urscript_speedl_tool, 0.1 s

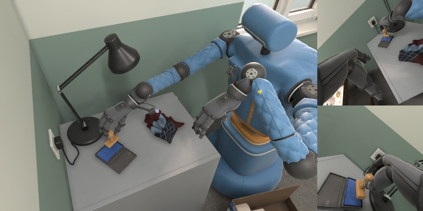R -191 709 573, -36 90 -26, -73 -44 -52, 23, tips 17 27 123, 25 66 125, 6 67 124, -14 61 121. L 188 593 524, 1 100 0, 91 -1 41, 96, tips 17 13 122, 29 -106 123, 6 -107 125, -18 -107 121. Camera 824, 0 69 72, 100 -1 0

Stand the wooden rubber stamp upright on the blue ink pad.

speedl(in_tool([0.005, 0.021, 0.096, 0.00, 0.00, 0.00]), a=5) # right
rq_move(234) # right
set_thumb([0.000, 0.000, 0.000]) # right
set_index([0.000, 0.000, 0.000]) # right
set_middle([0.000, 0.000, 0.000]) # right
set_ring([0.000, 0.000, 0.000]) # right
speedl(in_tool([-0.003, 0.001, 0.000, 0.00, 0.00, 0.00]), a=5) # left
rq_move(0) # left
set_thumb([0.000, 0.000, 0.000]) # left
set_index([0.000, 0.000, 0.000]) # left
set_middle([0.000, 0.000, 0.000]) # left
set_ring([0.000, 0.000, 0.000]) # left
